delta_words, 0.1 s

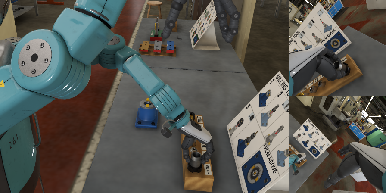R 105 161 559, 0 100 0, 100 0 2, 96, tips 15 -12 123, 21 106 124, 4 106 125. L 174 598 714, 0 100 0, -100 0 -2, 28, tips 15 -26 124, 21 -69 125, 4 -67 125. Base. Camera 691, 1 48 88, 100 -3 0

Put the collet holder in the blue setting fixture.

R right 0 L right 0 close 10t501490498i500507498m500503499
